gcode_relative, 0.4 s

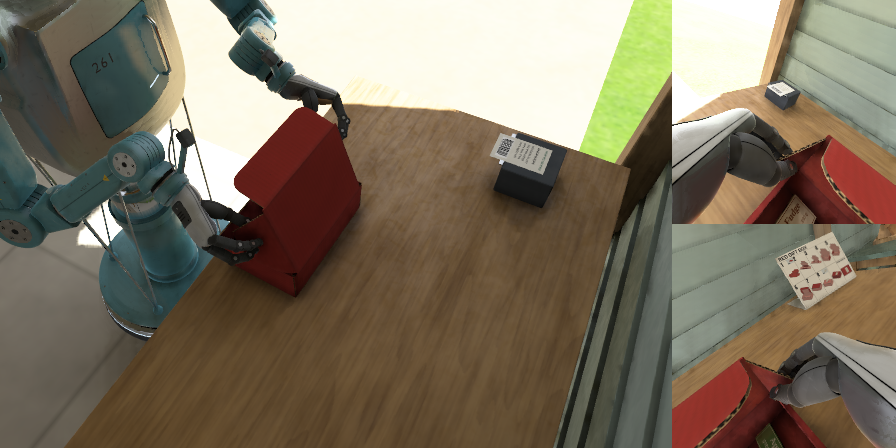R 503 -169 949, 68 51 -53, 49 -85 -19, 12, tips 15 42 125, 21 66 126, 4 73 126. L 524 89 948, 59 -61 -52, -62 -76 19, 3, tips 16 -43 123, 21 -58 125, 4 -63 124. Base. Camera 854 -567 1689, -26 52 -81, 90 43 0

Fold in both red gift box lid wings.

T1 G91 G1 X1.8 Y6.1 Z2.1 A1.6 B0.3 C-2.6 S0.0
T1 M100 (thumb) 1.0 8.4 -4.3
T1 M100 (index) 0.1 -8.8 -2.2
T1 M100 (middle) 0.0 -4.6 -1.2
T2 G91 G1 X0.8 Y-6.5 Z1.7 A-1.0 B0.6 C2.4 S0.0
T2 M100 (thumb) 0.0 -2.0 -0.6
T2 M100 (index) 0.0 1.6 -0.1
